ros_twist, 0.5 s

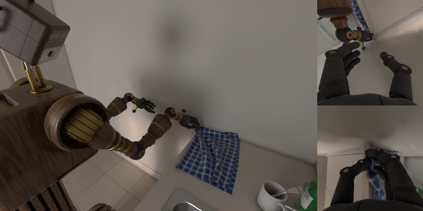R 752 -406 931, 55 -62 -56, 10 -62 78, 1, tips 0 -6 142, 23 1 143, 0 13 148, -23 2 144. L 665 -77 1007, 13 -95 -28, 48 30 -82, 49, tips 0 34 145, 23 -33 147, 0 -32 147, -23 -33 147. Camera -137 -731 1569, 72 53 -45, 59 -81 -2

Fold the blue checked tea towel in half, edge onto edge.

right_twist: {linear: {x: -0.003, y: 0.003, z: -0.005}, angular: {x: 0.00, y: 0.00, z: 0.00}}
right_gripper: {position: 0.021}
right_thumb: {thumb_x: 0.000, thumb_y: -0.051, thumb_z: 0.015}
right_index: {index_x: 0.000, index_y: 0.034, index_z: 0.007}
right_middle: {middle_x: 0.000, middle_y: 0.038, middle_z: 0.007}
right_ring: {ring_x: 0.000, ring_y: 0.037, ring_z: 0.009}
left_twist: {linear: {x: 0.000, y: 0.000, z: 0.000}, angular: {x: 0.00, y: 0.00, z: 0.00}}
left_gripper: {position: 0.049}
left_thumb: {thumb_x: 0.000, thumb_y: 0.000, thumb_z: 0.000}
left_index: {index_x: 0.000, index_y: 0.000, index_z: 0.000}
left_middle: {middle_x: 0.000, middle_y: 0.000, middle_z: 0.000}
left_ring: {ring_x: 0.000, ring_y: 0.000, ring_z: 0.000}
